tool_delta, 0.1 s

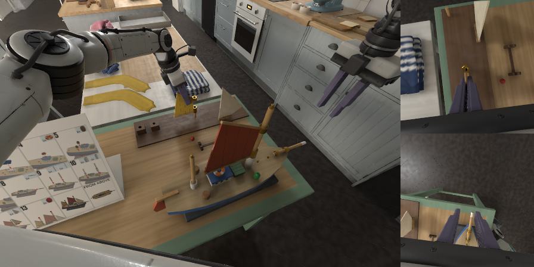R 382 331 370, -1 100 1, 37 1 -93, 36. L -54 453 548, 26 96 10, 36 0 -93, 3. Base. Head 9 51. Camera 570, 0 77 63, 100 0 0

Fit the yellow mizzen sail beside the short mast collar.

R500500500 L502501488500500500498
